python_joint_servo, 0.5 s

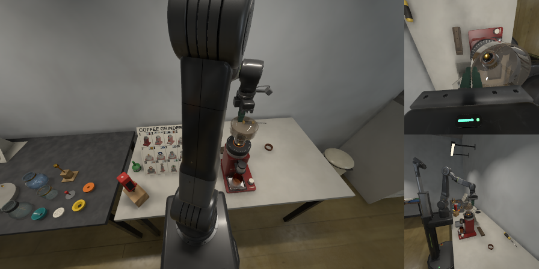R joints 24 21 91 0 68 66, 422 -232 371, 0 0 -100, -100 0 0, 4. Torso joints 535. Base. Camera -89 -8 817, 69 -6 -73, -8 -100 0
arm.servo_j([0.418, 0.368, 1.583, 0.000, 1.190, 1.155])
arm.gripper.move(0.004)
torso.move(0.535)
base.move(0.000, 0.000, 0.000)

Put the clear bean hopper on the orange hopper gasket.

arm.servo_j([0.416, 0.378, 1.593, -0.001, 1.173, 1.158])
arm.gripper.move(0.000)
